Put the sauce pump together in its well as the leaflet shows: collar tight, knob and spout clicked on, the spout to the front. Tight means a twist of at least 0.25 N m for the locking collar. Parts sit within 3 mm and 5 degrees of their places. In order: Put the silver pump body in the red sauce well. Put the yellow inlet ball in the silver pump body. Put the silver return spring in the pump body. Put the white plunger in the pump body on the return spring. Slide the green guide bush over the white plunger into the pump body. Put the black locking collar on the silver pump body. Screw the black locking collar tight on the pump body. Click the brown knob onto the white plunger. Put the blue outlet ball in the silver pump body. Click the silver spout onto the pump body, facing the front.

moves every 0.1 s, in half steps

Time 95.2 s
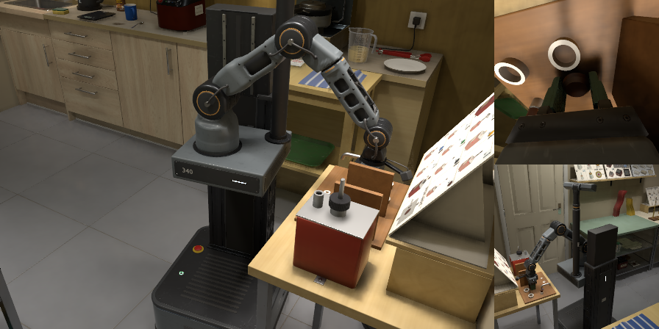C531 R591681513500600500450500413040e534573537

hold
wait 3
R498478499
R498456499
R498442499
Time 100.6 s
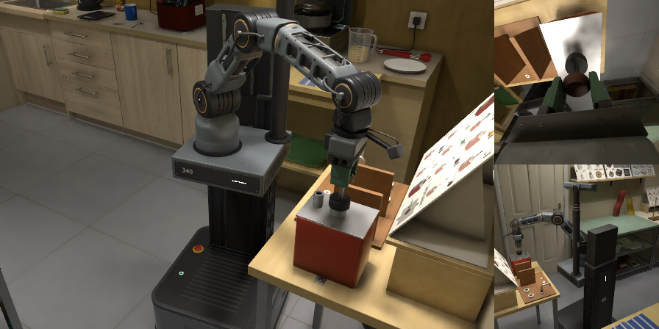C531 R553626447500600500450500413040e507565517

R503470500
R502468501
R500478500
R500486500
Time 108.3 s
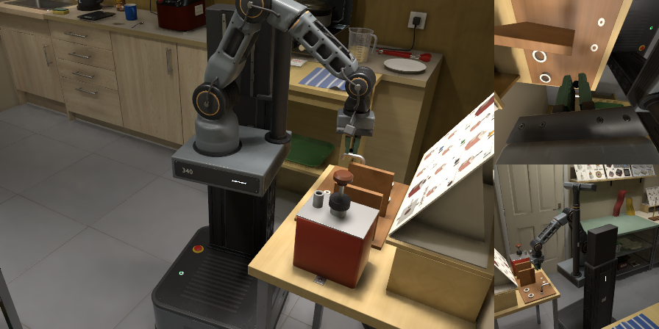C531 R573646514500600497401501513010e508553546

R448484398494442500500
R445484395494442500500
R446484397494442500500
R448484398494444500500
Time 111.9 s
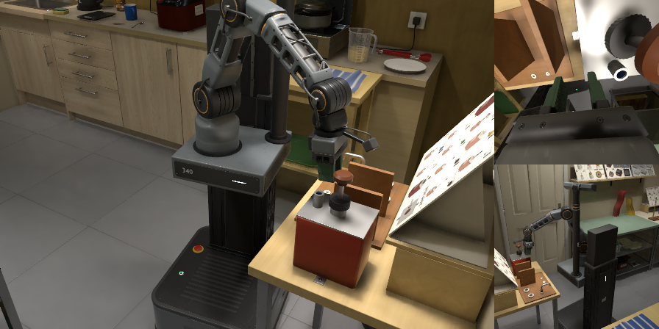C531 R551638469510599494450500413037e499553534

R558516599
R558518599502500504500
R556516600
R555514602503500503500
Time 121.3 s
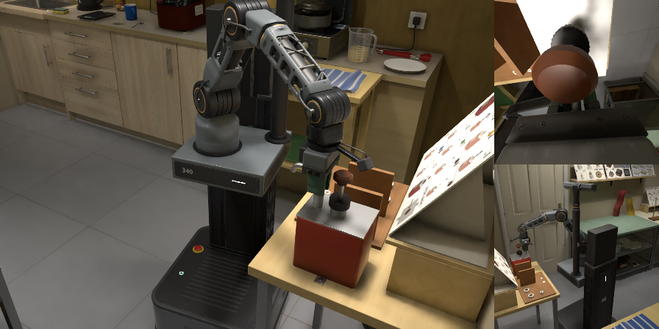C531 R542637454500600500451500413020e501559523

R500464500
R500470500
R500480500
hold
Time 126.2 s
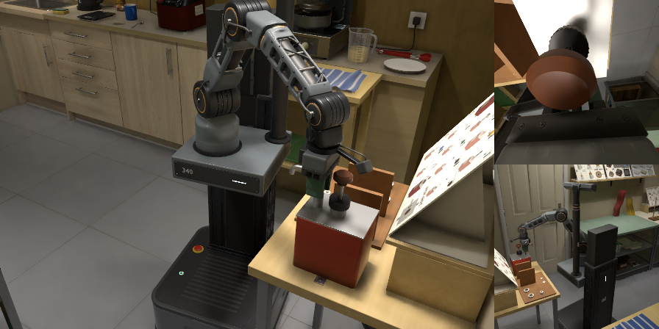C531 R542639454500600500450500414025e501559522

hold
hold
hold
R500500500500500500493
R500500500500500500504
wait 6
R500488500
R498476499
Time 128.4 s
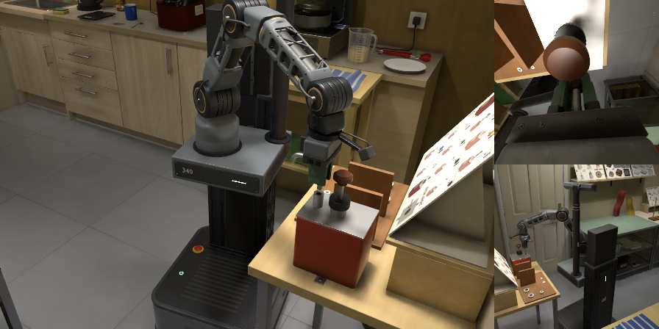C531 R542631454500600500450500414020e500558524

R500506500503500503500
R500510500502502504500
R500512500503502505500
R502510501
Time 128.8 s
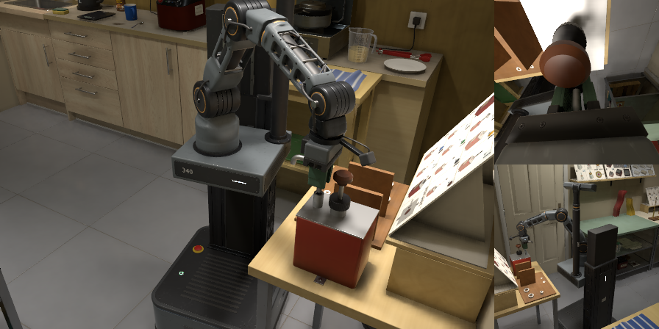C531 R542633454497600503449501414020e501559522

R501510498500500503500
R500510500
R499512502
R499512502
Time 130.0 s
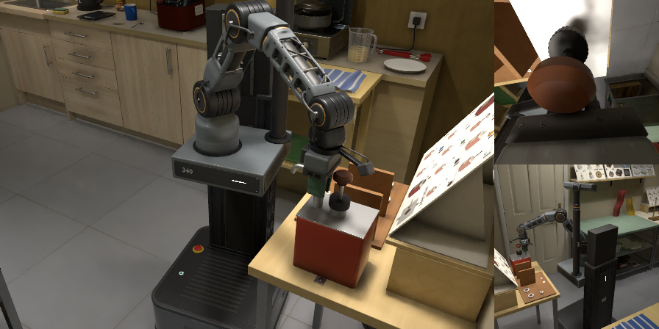C531 R542639454497600502449500414020e502560521

R500500500502500501500
hold
hold
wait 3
R499504502
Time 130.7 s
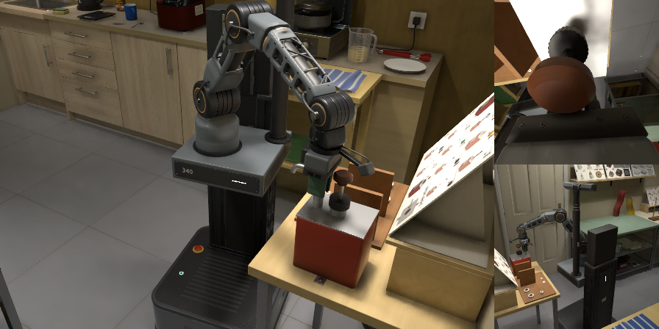C531 R542639454497600502449500414020e502560521

R499508502
R499512502
R499514502
R499514502
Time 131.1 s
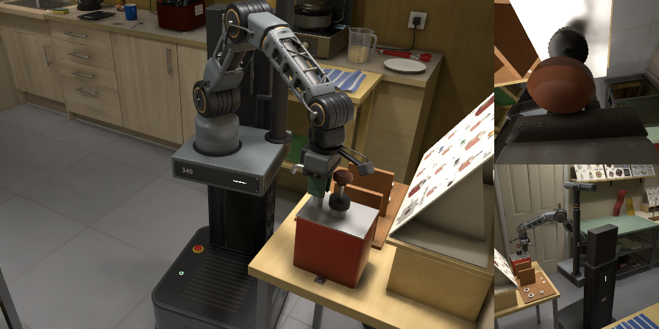C531 R542639454498600501449500414020e502560521

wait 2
R499504502
R499494502
R500484503
R502474501
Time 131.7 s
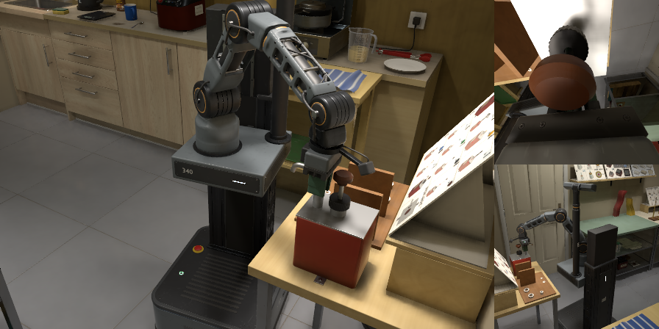C531 R542637454497600502449500414020e502560521

R500472500
R500476500
R500484500
hold
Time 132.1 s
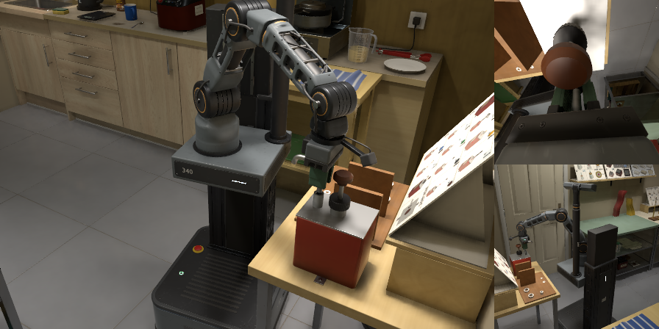C531 R542633454497600502449500414020e502559522

hold
hold
R500502500
R498506499498500499500
R500510500
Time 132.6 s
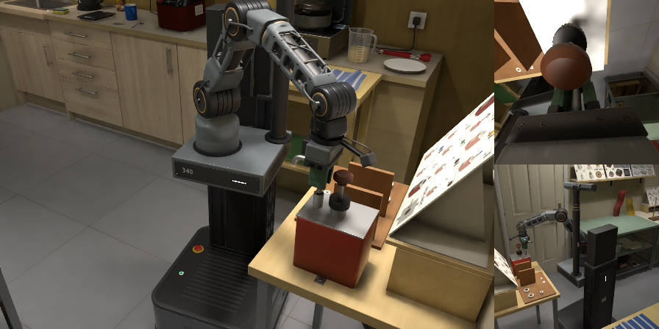C531 R542633454497600502449500414020e501559522

R500512500
R500512500
R499512502
R499510502
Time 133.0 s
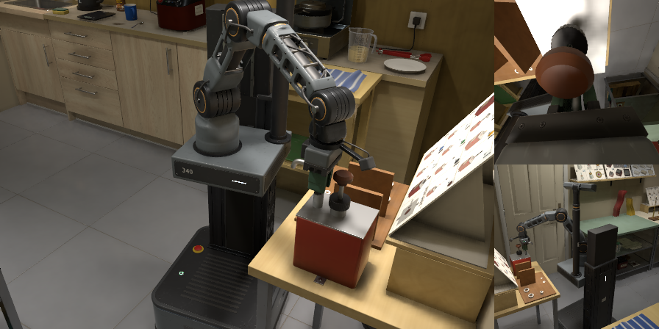C531 R542636454497600502449500414020e502559522

R500510500
R500510500
R500512500
R500510500
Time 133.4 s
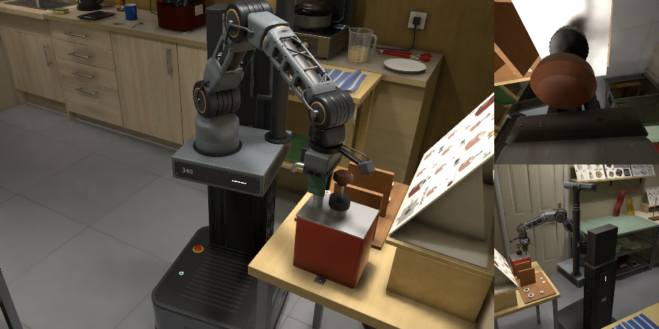C531 R542638454497600502449500414020e502560521

R500510500
R500510500
R499512502
R499516502
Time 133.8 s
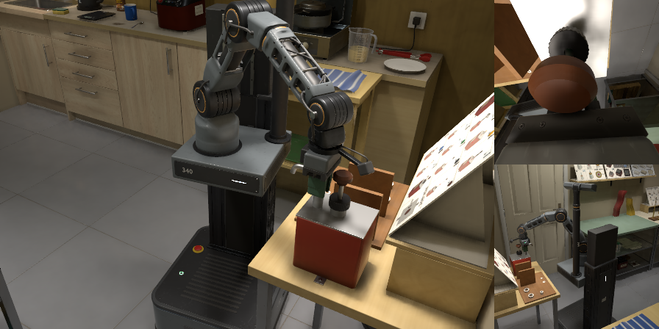C531 R542639454498600501449500414020e502560521

R501500498500500500500
R500500500502500501500
hold
hold
hold
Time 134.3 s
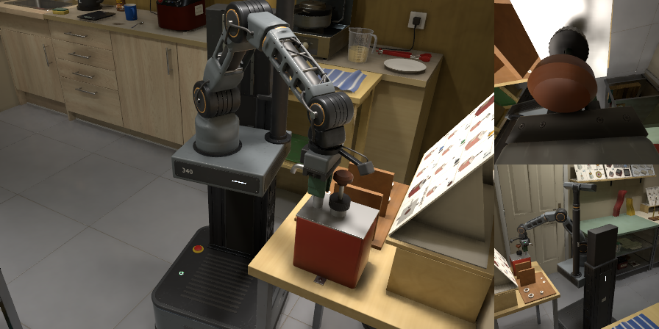C531 R542639454498600501449500414020e502560521

hold
R499504502502500501500
R500508500
R500512500
R500514500
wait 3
R499506502
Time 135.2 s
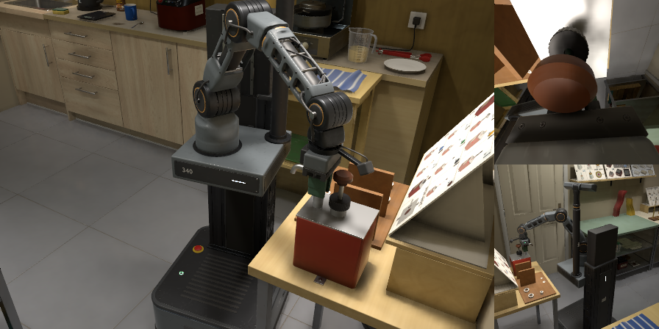C531 R542639454499600500449500414020e502560521

R499500502
hold
R499500502
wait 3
R500498500
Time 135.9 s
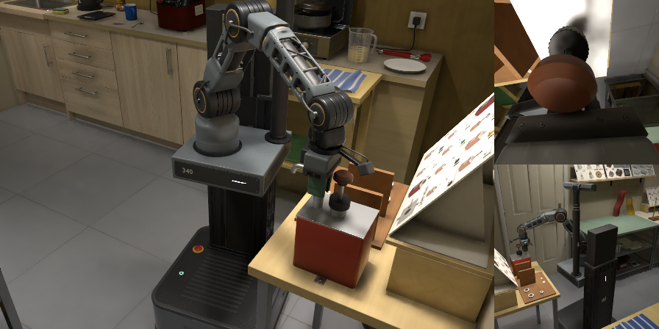C531 R542639454498600501449500414020e502560521

R500496500
hold
hold
hold
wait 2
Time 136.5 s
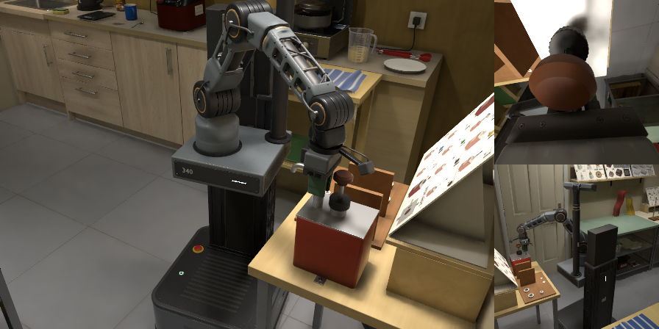C531 R542638454498600502449500414020e502560521

R499486502
R499472502
R499466502
R500472500
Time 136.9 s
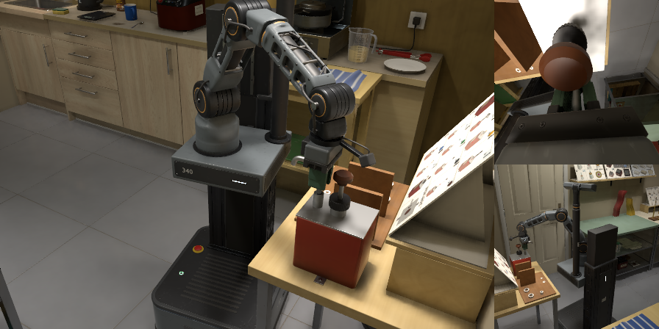C531 R542633454498600502449500414020e501559522

R500484500
hold
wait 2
R500504500
R500508500498500499500
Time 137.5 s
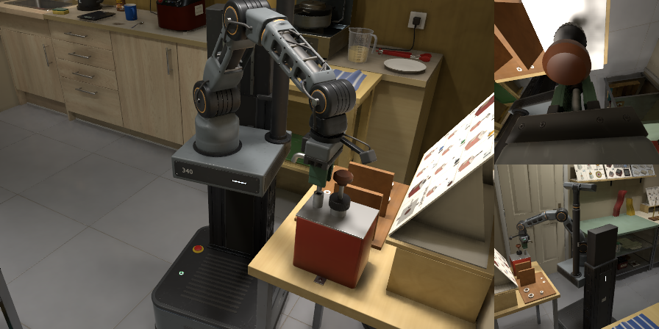C531 R542632454498600502449500414020e501559522

R500510500
R501510498
R501512498
R500512500
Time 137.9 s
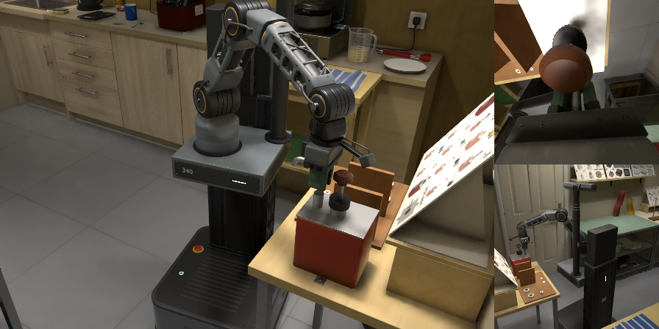C531 R543634454498600501449500414020e501559522

R500510500
R501510498
R500510500
R500510500
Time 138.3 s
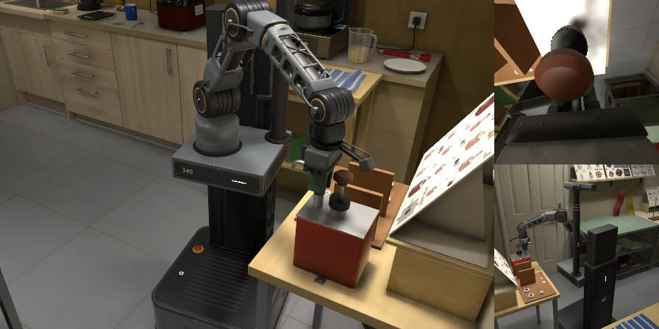C531 R543637454498600501449500414020e502559522

R500510500
R500510500
R500510500
R500510500
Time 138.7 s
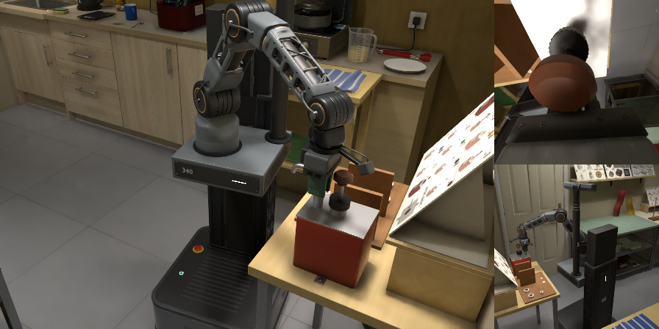C531 R543639454498600501449500414020e502560521

R502510501
R502516501
R500520503
R500500500502500501500
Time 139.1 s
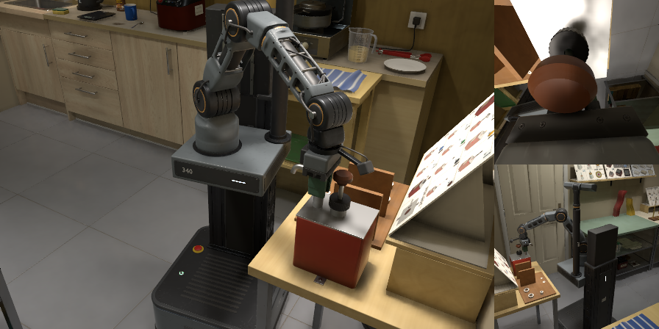C531 R543639454499600500449499414020e502560521

hold
hold
hold
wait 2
R499504502
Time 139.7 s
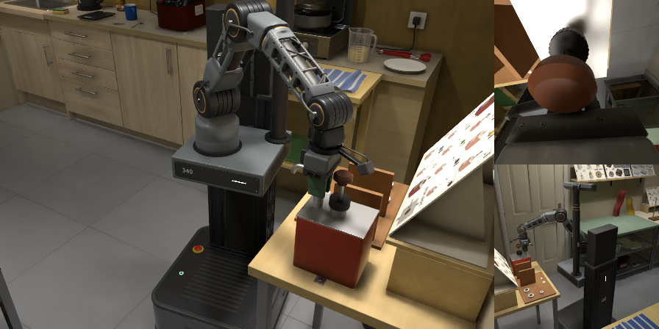C531 R543639454499600500449500414020e502560521

R499508502
R499512502
R499514502
hold
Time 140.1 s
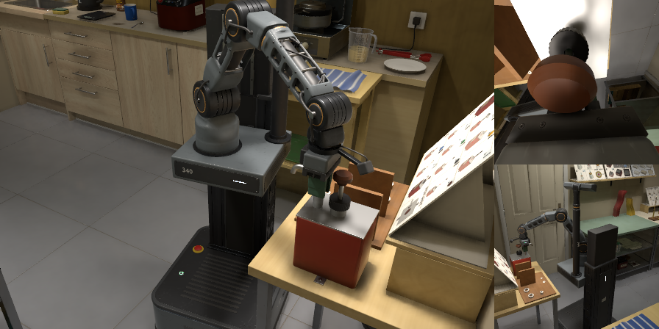C531 R543639454500600500449500414020e502559521

hold
hold
R499506502
R499498502
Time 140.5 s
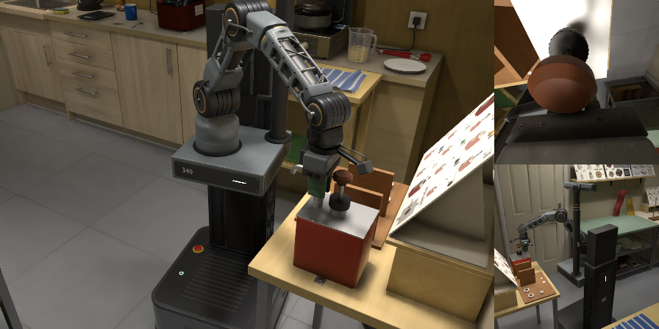C531 R543639454500600500449500414020e501559522

R499496502
hold
hold
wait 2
R500498500
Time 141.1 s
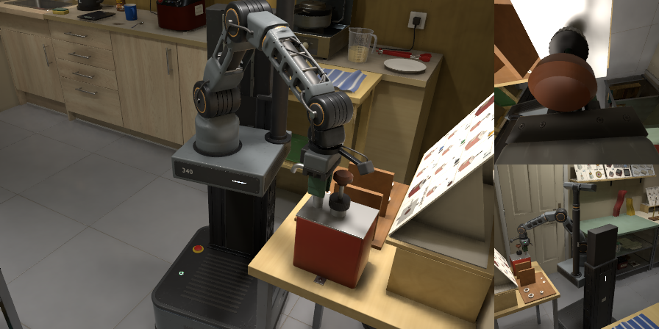C531 R542639454499600501449500414020e502560521

hold
R500498500
hold
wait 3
R500486500
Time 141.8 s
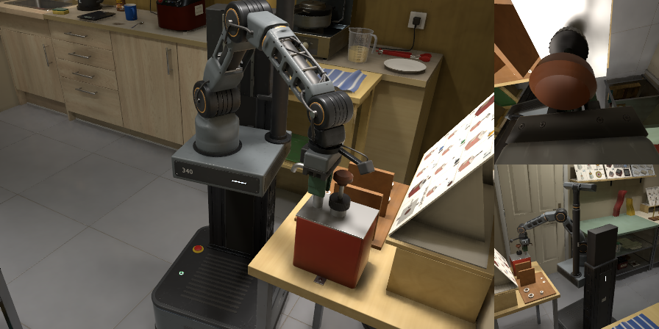C531 R542638454499600501449500414020e502560521

R500472500
R500466500
R500470500
R500482500
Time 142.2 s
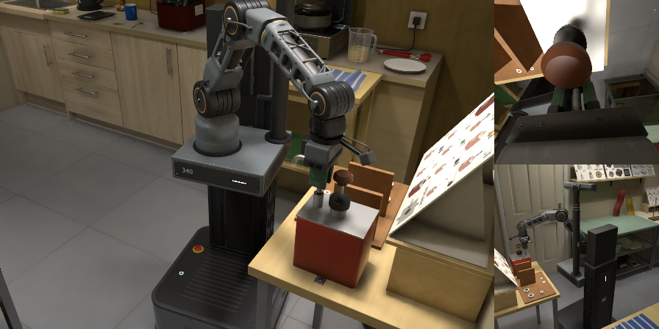C531 R543632454499600501449500414020e501558523

hold
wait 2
R500502500
R500506500
R500510500498500499500
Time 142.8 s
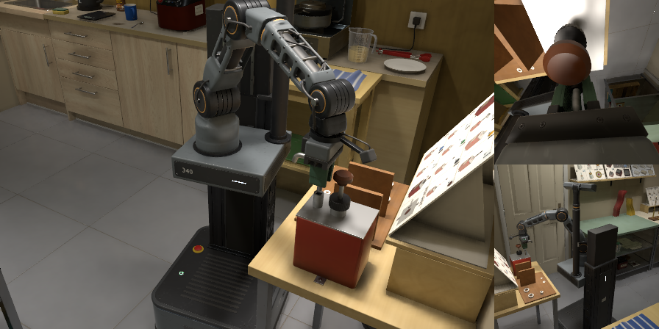C531 R543632454499600501449500414020e501558523

R500510500498498496500
R500510500
R500510500
R500510500
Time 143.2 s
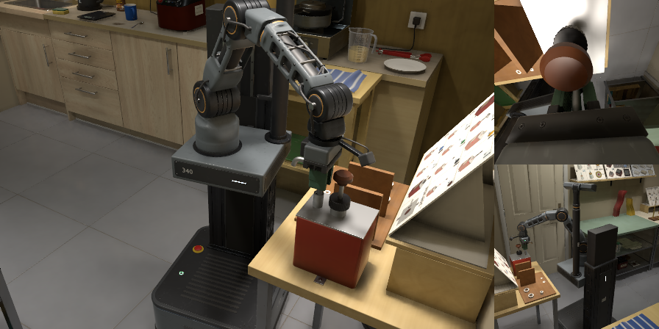C531 R543634454500600500450500414020e501558523

R500510500
R500512500
R500510500
R500510500
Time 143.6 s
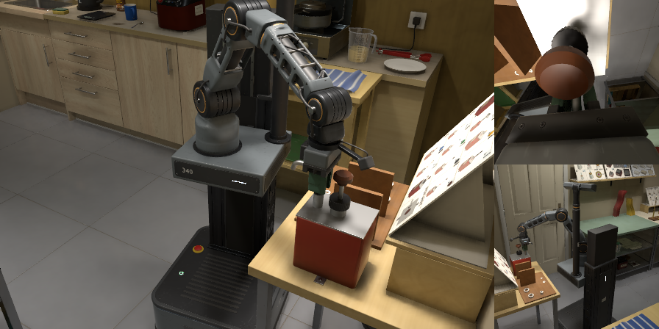C531 R543637454500600500450500414020e501559522

R500512500
R500512500
R501512498
R501512498
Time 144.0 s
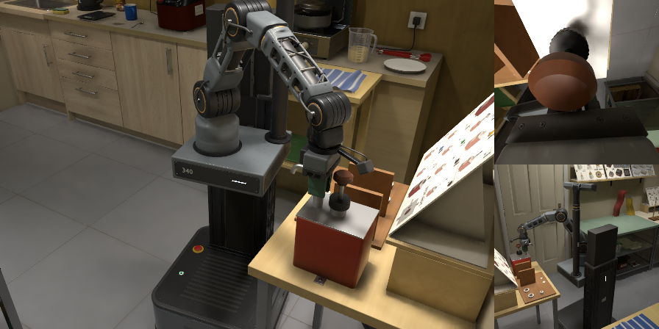C531 R543639454500600500450500414020e501559521

R500512500
R500516500
R501500498500500500500
R501500498502500501500
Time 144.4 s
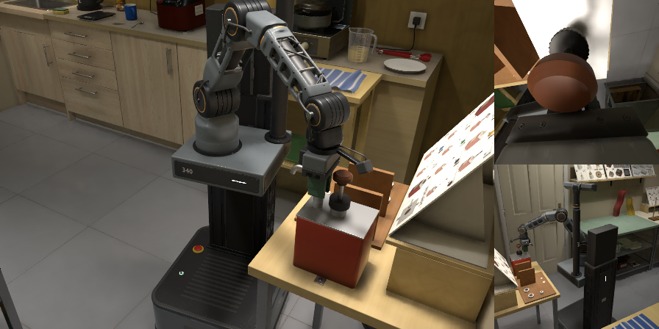C531 R543639454501600499450500414020e501559522

hold
hold
R500502500
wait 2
R500506500
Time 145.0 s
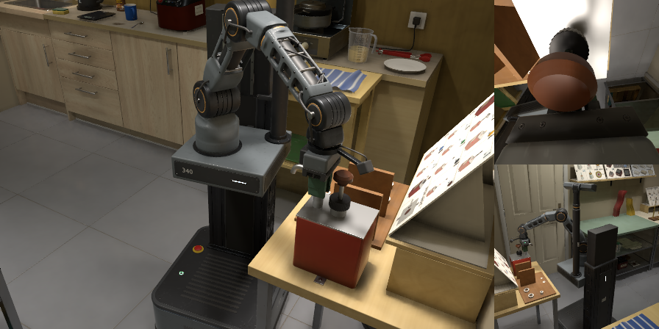C531 R543639453501600500450500414020e501559522

R500508500
R500512500
R502514501
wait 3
R500504500
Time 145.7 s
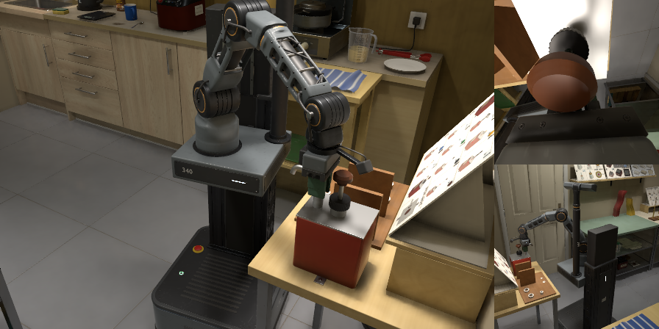C531 R543639453501600499450500414020e501559522

R500496500
hold
hold
R500496500
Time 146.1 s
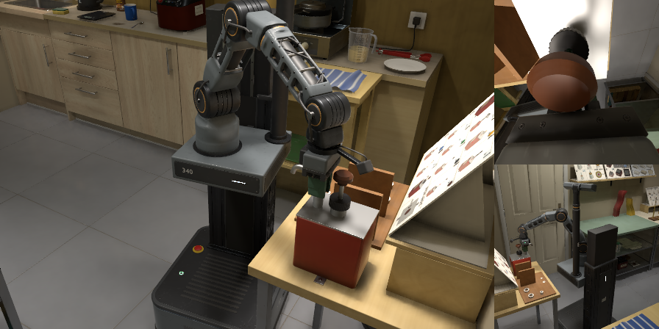C531 R543639453501600499450500414020e501559522

hold
hold
hold
R502500501
R502502501500500500514
